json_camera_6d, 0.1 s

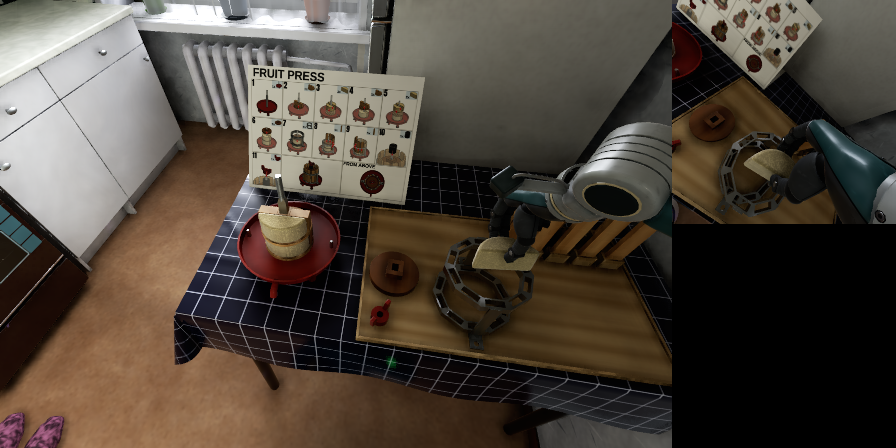R 272 33 510, 0 77 64, 6 -64 76, 32, tips 15 24 124, 24 71 125, 6 71 125, -10 42 56, -22 42 51. Base. Camera 597, 0 -65 -76
{"arm": {"position": [0.272, 0.033, 0.510], "rotation": [-0.998, -0.039, 0.045, 0.059, -0.642, 0.764], "gripper": 0.032, "thumb": [0.015, 0.024, 0.124], "index": [0.024, 0.071, 0.125], "middle": [0.006, 0.071, 0.125], "ring": [-0.010, 0.042, 0.056], "little": [-0.022, 0.042, 0.051]}, "base": [0.000, 0.000, 0.000]}

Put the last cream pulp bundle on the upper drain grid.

{"arm": {"position": [0.219, -0.001, 0.529], "rotation": [-0.997, -0.050, 0.058, 0.077, -0.599, 0.797], "gripper": 0.018, "thumb": [0.017, 0.043, 0.119], "index": [0.023, 0.062, 0.123], "middle": [0.006, 0.061, 0.122], "ring": [-0.011, 0.043, 0.055], "little": [-0.021, 0.042, 0.051]}, "base": [0.000, 0.000, 0.000]}
